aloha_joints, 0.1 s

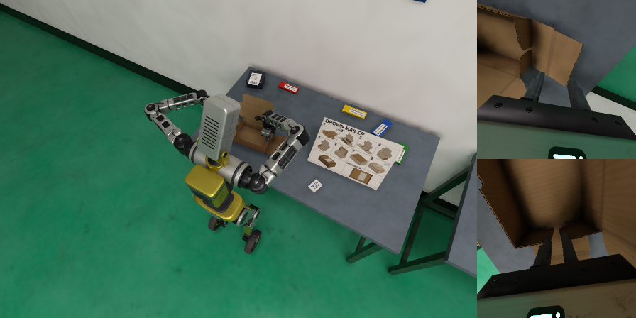R joints 106 14 -123 90 -72 62 -29, 453 -51 83, 0 0 -100, 100 10 0, 20. L joints 96 78 -97 120 -90 72 -132, 405 297 150, 23 -18 -96, -9 98 -20, 46. Torso joints 446. Base. Camera -351 -491 1459, 37 33 -87, 54 -84 -9
[1.679, 1.368, -1.692, 2.092, -1.576, 1.255, -2.307, 0.42, 1.852, 0.246, -2.149, 1.567, -1.260, 1.088, -0.504, 0.18, 0.446, 0.000, 0.000, 0.000]

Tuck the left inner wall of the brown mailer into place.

[1.611, 1.473, -1.702, 1.988, -1.507, 1.170, -2.533, 0.42, 1.841, 0.243, -2.154, 1.559, -1.263, 1.084, -0.509, 0.19, 0.446, 0.000, 0.000, 0.000]
